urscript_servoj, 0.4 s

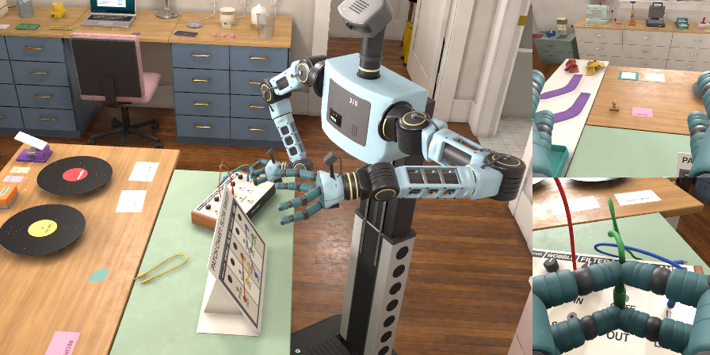R joints 4 62 -99 99 142 104 71, 184 -462 138, 63 -71 -31, -75 -66 0, 0, tips 19 -5 109, 19 6 109, -19 4 105, -19 -5 108. L joints 75 99 -68 119 -61 15 -114, 544 330 630, 88 -45 -15, -45 -89 0, 112, tips 19 66 131, 19 -66 131, -19 -66 131, -19 66 131. Torso joints 932. Base. Camera 1134 1234 1374, -43 -72 -54, -86 50 2
servoj([0.0619, 1.0747, -1.7266, 1.7209, 2.4774, 1.8186, 1.2402]) # right
rq_move(255) # right
set_thumb([0.019, -0.005, 0.109]) # right
set_index([0.019, 0.006, 0.109]) # right
set_middle([-0.019, 0.004, 0.105]) # right
set_ring([-0.019, -0.005, 0.108]) # right
servoj([1.3067, 1.7286, -1.1856, 2.0838, -1.0608, 0.2617, -1.9840]) # left
rq_move(0) # left
set_thumb([0.019, 0.066, 0.131]) # left
set_index([0.019, -0.066, 0.131]) # left
set_middle([-0.019, -0.066, 0.131]) # left
set_ring([-0.019, 0.066, 0.131]) # left
set_torso([0.932])
set_base([0.000, 0.000, 0.0000])

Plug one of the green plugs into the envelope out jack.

servoj([0.0519, 1.0159, -1.7117, 1.6173, 2.4885, 1.7789, 1.2642]) # right
set_thumb([0.019, 0.005, 0.100]) # right
set_index([0.019, -0.009, 0.095]) # right
set_middle([-0.019, -0.005, 0.098]) # right
set_ring([-0.019, 0.006, 0.097]) # right
servoj([1.3071, 1.7287, -1.1863, 2.0838, -1.0592, 0.2612, -1.9851]) # left
set_base([0.000, 0.000, -0.0002])
